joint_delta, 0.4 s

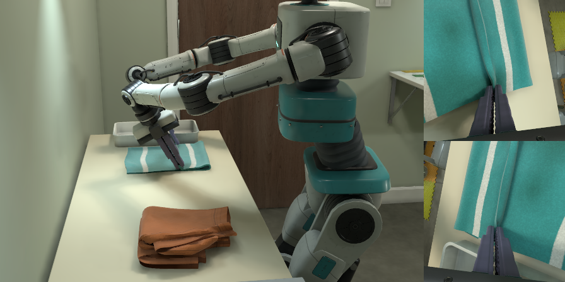R joints 70 29 -82 52 -89 104 -80, 467 -271 785, -48 3 -88, 86 24 -46, 4. L joints 69 -2 -83 49 -82 89 -32, 428 -67 785, -43 -22 -88, -88 -11 46, 4. Torso joints 344. Base. Camera 230 1459 1344, 6 -95 -30, -100 -6 0

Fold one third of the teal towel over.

R501501500502500501501514 L501497502492504505496514
